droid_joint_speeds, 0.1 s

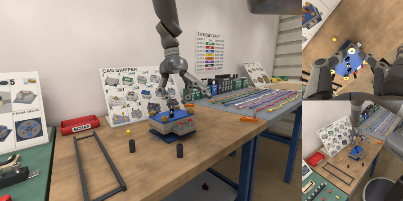R joints -62 58 -45 118 53 45 80, 468 151 115, -4 -8 -100, -50 -86 9, 34, tips 0 -30 175, 30 125 157, 0 27 178, -30 124 157. Torso joints 980. Base. Camera -57 367 241, 96 -19 -22, -21 -98 -6

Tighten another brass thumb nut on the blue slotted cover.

[-0.11, -0.16, -0.15, 0.05, -0.23, 0.12, 0.09, 0.78, 0.000, 0.000, 0.000, 0.000, 0.000, 0.000, 0.000, 0.000, 0.000, 0.000, 0.000, 0.000, -0.087, 0.000, 0.000, 0.00]
